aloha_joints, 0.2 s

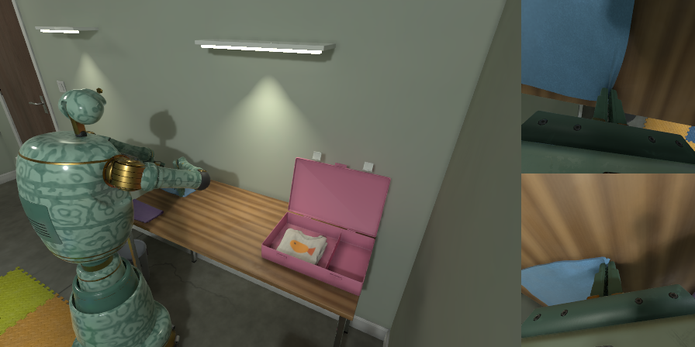R joints 74 20 -86 85 -136 81 -47, 516 -30 16, 9 22 -97, -100 4 -8, 3. L joints 84 37 -100 90 99 -68 -19, 522 150 16, 8 -22 -97, -100 4 -9, 4. Torso joints 280. Base. Camera -485 -1071 877, 78 42 -47, 48 -88 1
[1.466, 0.641, -1.753, 1.572, 1.726, -1.180, -0.332, 0.03, 1.289, 0.355, -1.507, 1.475, -2.375, 1.414, -0.817, 0.03, 0.280, 0.000, 0.000, 0.000]

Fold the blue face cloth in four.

[1.459, 0.634, -1.751, 1.551, 1.738, -1.181, -0.350, 0.01, 1.285, 0.349, -1.507, 1.455, -2.365, 1.411, -0.831, 0.01, 0.279, 0.000, 0.000, 0.000]
